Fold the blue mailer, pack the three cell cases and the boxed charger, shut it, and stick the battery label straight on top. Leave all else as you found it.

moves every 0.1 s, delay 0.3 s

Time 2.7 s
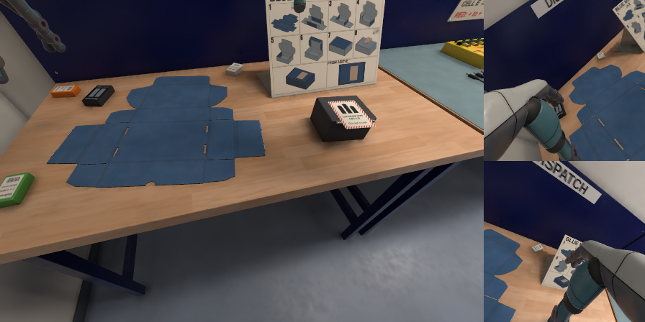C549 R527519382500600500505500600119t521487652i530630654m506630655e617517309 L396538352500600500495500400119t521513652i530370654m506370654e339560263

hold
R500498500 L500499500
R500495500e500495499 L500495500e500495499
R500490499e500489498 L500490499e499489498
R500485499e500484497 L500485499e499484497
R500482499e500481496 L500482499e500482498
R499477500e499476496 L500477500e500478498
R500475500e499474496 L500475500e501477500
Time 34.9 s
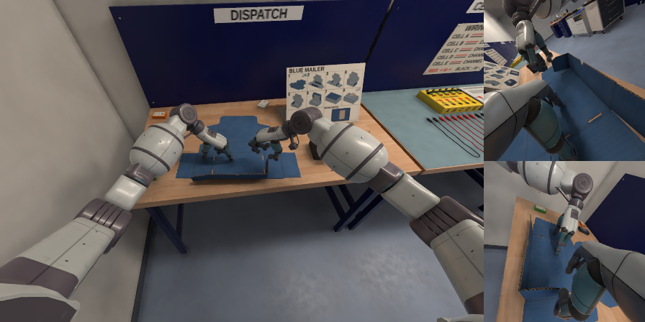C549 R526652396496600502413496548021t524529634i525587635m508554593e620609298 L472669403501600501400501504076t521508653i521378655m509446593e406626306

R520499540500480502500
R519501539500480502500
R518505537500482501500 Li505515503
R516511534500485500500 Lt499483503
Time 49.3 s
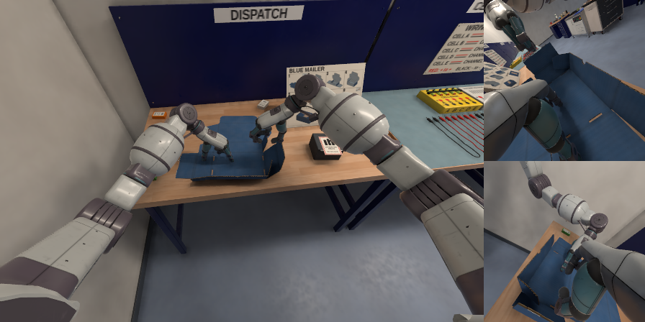C549 R524636395496600501400496499020t524530634i525586635m508554589e614600309 L472669402501600501400501505075t522508653i522380656m509446593e406626305

Rt500475519i496530518 Li503511502
Rt500465516i498534512
Rt500470506i500526502
Rt498482500 Li503512502
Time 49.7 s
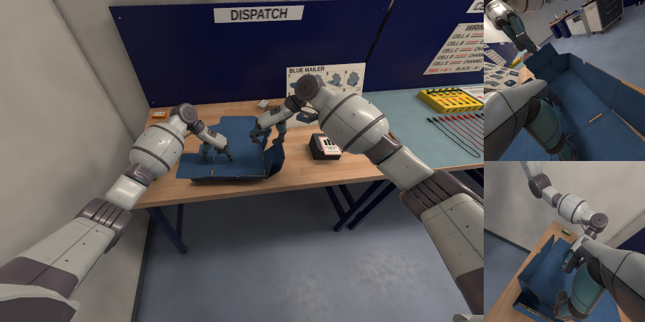C549 R524636395496600501400496499040t524518646i522603650m509555592e614600309 L472669402501600501400501505076t522508653i522379655m509446593e406626305

Rt497492498
Li503513503
Li503514503
hold
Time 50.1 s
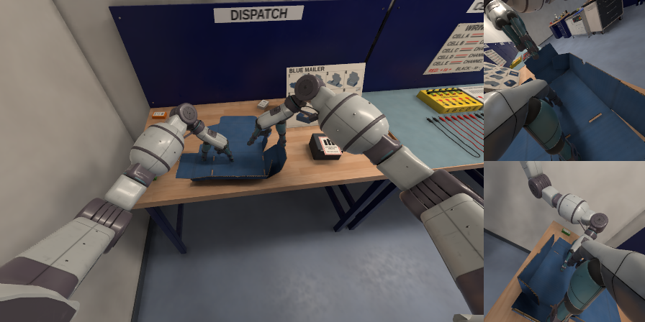C549 R524636395496600501400496499081t522488652i522624654m508555592e614600309 L472669402501600501400501505076t522508653i522379655m509446593e406626305

hold
L499514497t501490502i503511502
L499499497t501492501i503510502
L499481498
L499462499t501497500i502506501
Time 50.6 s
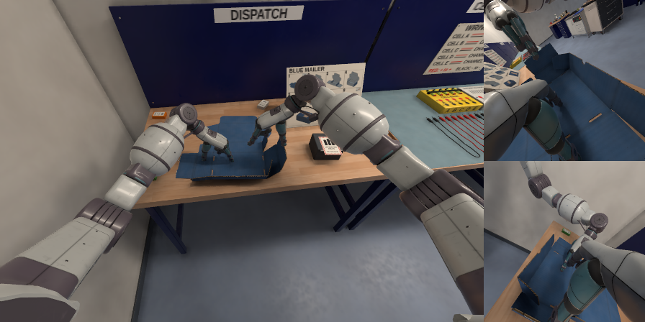C549 R524636395496600501400496499082t521487652i522624655m508555592e614600309 L472669402501600501400501505076t522508653i522380655m509446593e406626305

L498456497500498501500t499504500i498493499
L496471491499493500500t499507499i497488497
R495508498499504499500t501502501i500504499 L495488487499488500500t499502499i497492498
R485511499499511499500 L493498485499484499500t500491501i499506501m500500498
